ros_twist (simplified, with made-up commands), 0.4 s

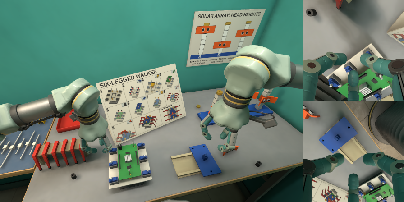R 345 -288 224, 0 0 -100, -34 94 0, 34, tips 0 -25 147, 21 13 146, -22 13 147. L 474 88 124, 0 0 -100, 98 -21 0, 25, tips 0 21 146, 18 -10 147, -18 -10 147. Base. Head -13 38. Camera 110 -22 603, 76 -18 -62, -23 -97 0

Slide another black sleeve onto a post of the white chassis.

right_twist: {linear: {x: -0.001, y: 0.002, z: 0.001}, angular: {x: 0.00, y: 0.00, z: 0.00}}
right_gripper: {position: 0.034}
right_thumb: {thumb_x: 0.000, thumb_y: 0.000, thumb_z: 0.000}
right_index: {index_x: 0.000, index_y: 0.000, index_z: 0.000}
right_middle: {middle_x: 0.000, middle_y: 0.000, middle_z: 0.000}
left_twist: {linear: {x: -0.046, y: 0.220, z: -0.087}, angular: {x: -0.01, y: -0.01, z: -1.20}}
left_gripper: {position: 0.026}
left_thumb: {thumb_x: 0.000, thumb_y: 0.000, thumb_z: 0.000}
left_index: {index_x: 0.000, index_y: 0.000, index_z: 0.000}
left_middle: {middle_x: 0.000, middle_y: 0.000, middle_z: 0.000}
cmd_vel: {linear: {x: 0.000, y: 0.000}, angular: {z: 0.000}}
head: {pan: 0.00, tilt: 0.00}
